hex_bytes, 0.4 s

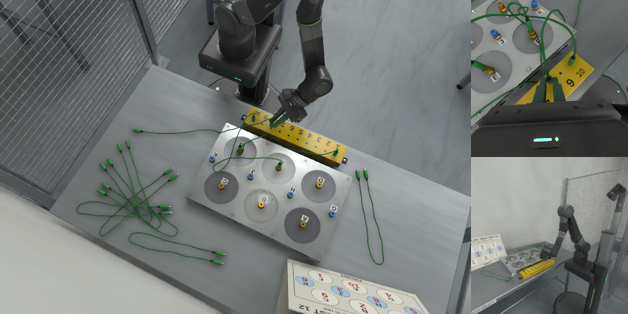R 138 1117 593, -59 76 -26, -41 0 91, 12. Base. Camera 1195, 0 93 38, 100 0 0

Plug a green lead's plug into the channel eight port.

7B280485C800800800FF2800800800
